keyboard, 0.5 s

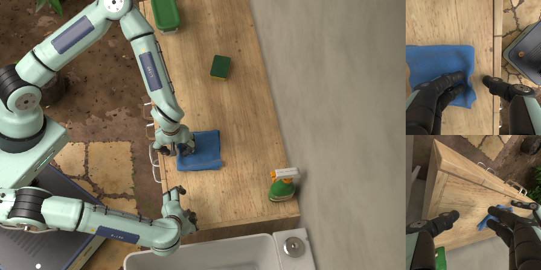R -41 1627 546, 19 78 59, -54 -42 73, 60, tips 0 -42 176, 15 40 178, -15 40 178. L -77 1664 761, 5 100 1, -99 6 -14, 38, tips 0 31 176, 15 -30 178, -15 -30 178. Camera 2509, 1 90 44, 100 -1 0

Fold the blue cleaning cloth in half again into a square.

L> d6 f1 w1 l1 x10 thumb 0 -6 1 index 0 7 0 middle 0 6 1
